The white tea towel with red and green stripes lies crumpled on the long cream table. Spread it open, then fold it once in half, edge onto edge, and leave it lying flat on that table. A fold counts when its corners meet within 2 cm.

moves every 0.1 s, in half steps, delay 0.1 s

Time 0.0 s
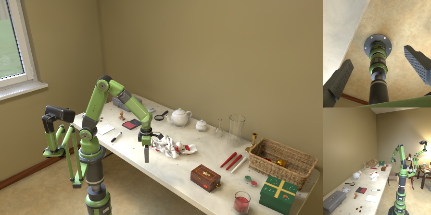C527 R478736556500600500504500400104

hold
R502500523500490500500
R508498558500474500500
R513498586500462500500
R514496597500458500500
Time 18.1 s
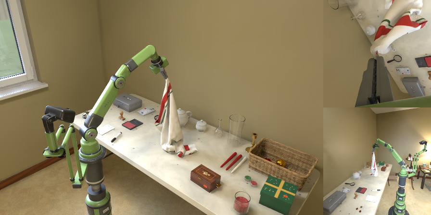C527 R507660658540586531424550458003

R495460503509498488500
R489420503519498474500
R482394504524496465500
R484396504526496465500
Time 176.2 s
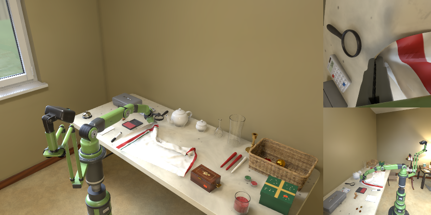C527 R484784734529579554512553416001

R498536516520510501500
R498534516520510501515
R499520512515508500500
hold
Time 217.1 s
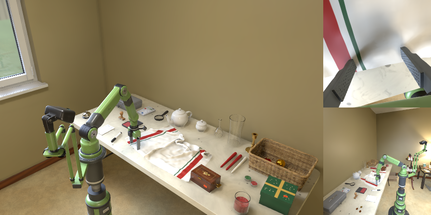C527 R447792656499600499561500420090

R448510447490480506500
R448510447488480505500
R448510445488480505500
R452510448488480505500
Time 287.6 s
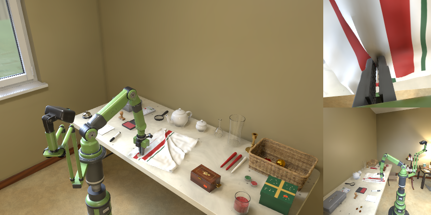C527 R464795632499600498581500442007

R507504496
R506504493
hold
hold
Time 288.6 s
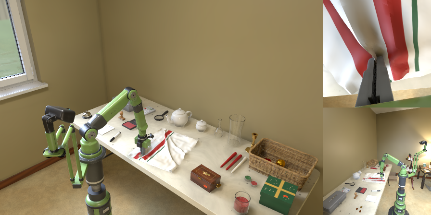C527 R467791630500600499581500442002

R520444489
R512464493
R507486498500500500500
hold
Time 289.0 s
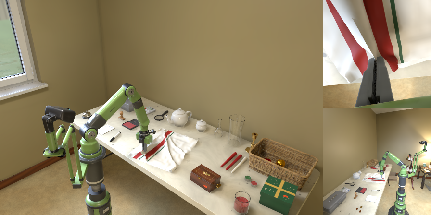C527 R470784628500600500581500442002

R500500500
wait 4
R528468503
R556436508
R572416510
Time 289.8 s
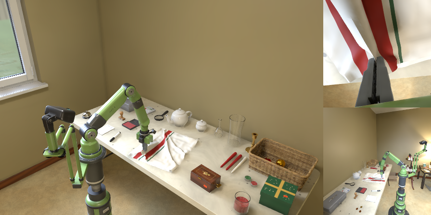C527 R473780629500600500581500442002

R572414508
R572416508
R572416510
R569420514
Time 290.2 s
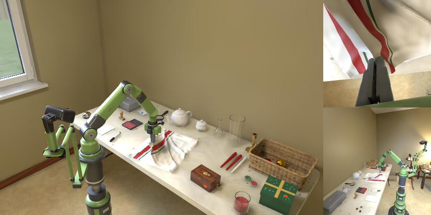C527 R487763631500600500581500442002

R565422519
R554436524
R542450528
R524474521
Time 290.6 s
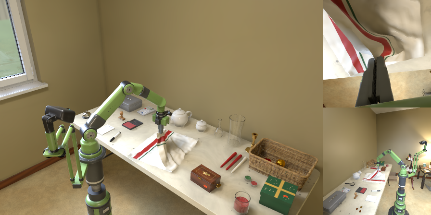C527 R499749635500600500581500442002

hold
hold
hold
hold
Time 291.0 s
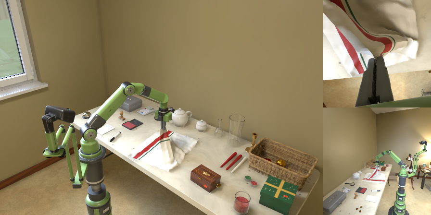C527 R501746636500600500581500442002

hold
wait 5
R472500497
R442502491500498500500
R424504489
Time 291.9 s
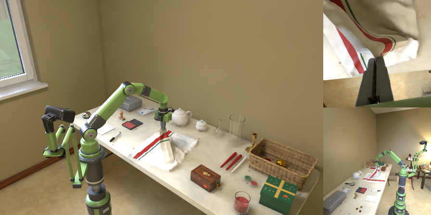C527 R498747636500600500581500442002

R425508487500498500500
R426516489500498500500
R430526490500496500500
R436536494
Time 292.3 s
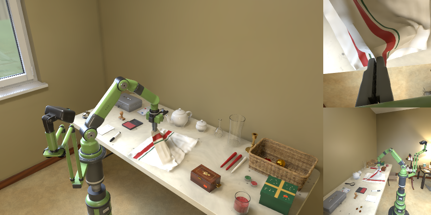C527 R483749634501600500582500443002

R441542495
R445544498500498500500
R451544500500496500500
R454546501
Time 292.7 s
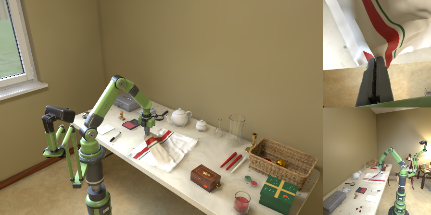C527 R472757633501600500583499445002

R460544502
R473528501
hold
hold
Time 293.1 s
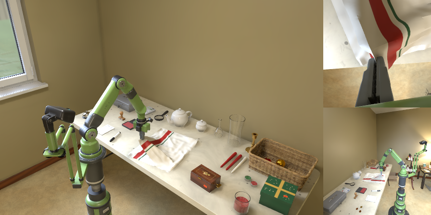C527 R465764633501600500584499445002

hold
hold
hold
R487522501497498495500
R473542501494498490500
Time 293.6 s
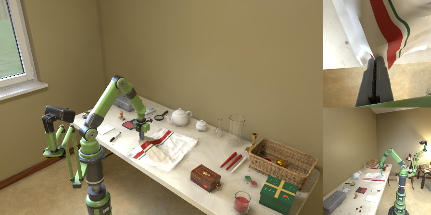C527 R464765633502600500584498446002

R465554501490500489500
R467552502490500489500
R468550502492500490500
R471548501492500490500
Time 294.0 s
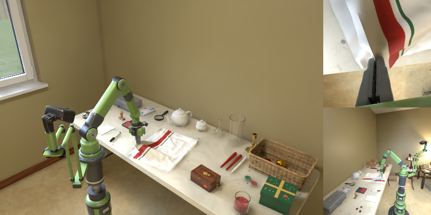C527 R458776633509599493584489447002

R477546500490502491500
R480544499489502493500
R484540498491500494500
R486538498491500494500
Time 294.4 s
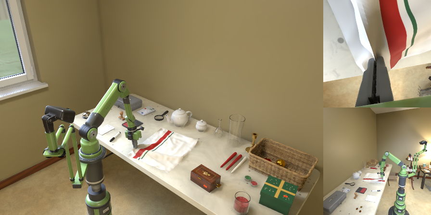C527 R454785633514598487583481447002

R490536499493500494500
R492532500496500493500
R496520501
hold
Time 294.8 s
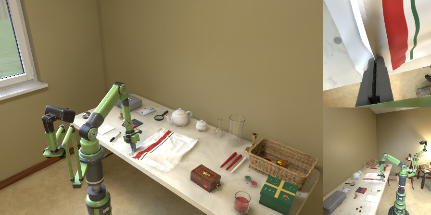C527 R452791633518597484582476448002

hold
hold
R521460499507500506500
R539422500512500509500
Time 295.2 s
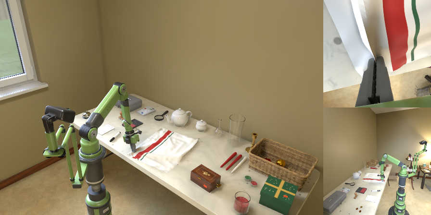C527 R453789633517597485582477448002

R552404499514500510500
R550410499512500511500
R554412500511500513500
R556408500512500516500
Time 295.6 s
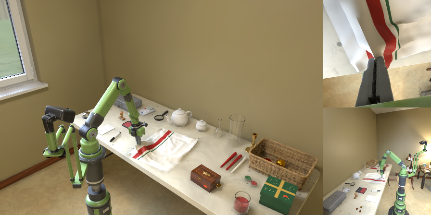C527 R463771633509599494583489446002

R549408502511500515500
R536414505509498513500
R506446508504498509500
R475490510
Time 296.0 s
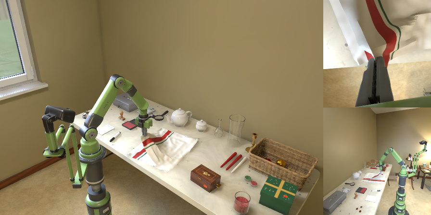C527 R470755634501600500584499446002

R454526511
R450542510
R453550506
R456554503501500498500
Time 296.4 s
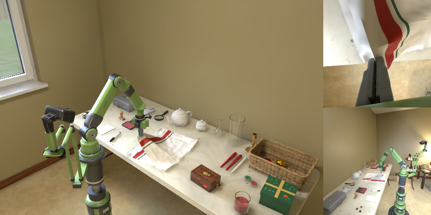C527 R461761636500600499584499446002

R461556500497500495500
R463556501496500493500
R468556498494500492500
R472556497494500492500
